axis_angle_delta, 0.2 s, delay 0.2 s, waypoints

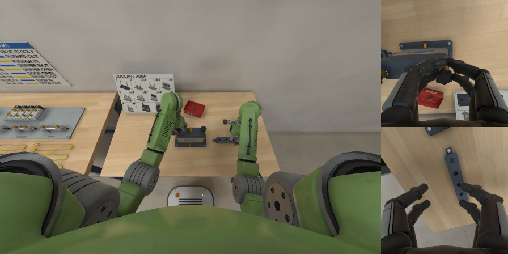R 428 -253 164, 0 1 -100, 95 -31 0, 59, tips 19 -38 147, 18 37 147, -18 38 146, -18 -38 147. L 455 76 184, -1 -1 -100, 8 100 -1, 0, tips 18 8 141, 18 -1 138, -18 -23 146, -18 21 145. Base. Head 0 60. Camera 101 0 847, 50 0 -87, 0 -100 0

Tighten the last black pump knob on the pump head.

right position: 0.0 -0.1 0.0; rotation: -0.96 0.28 0.01 0.3; gripper: 5.9; thumb: 0.0 0.1 0.0; index: 0.0 -0.1 0.0; middle: 0.0 -0.1 0.0; ring: 0.0 0.0 0.0
left position: 0.0 0.2 0.2; rotation: 0.01 -0.05 -1.00 8.0; thumb: 0.0 -1.7 -1.0; index: 0.0 2.1 -1.4; middle: 0.0 4.6 -2.8; ring: 0.0 -4.5 -2.8
base: 0.0 0.0 0.0
head: 0.1 -0.1
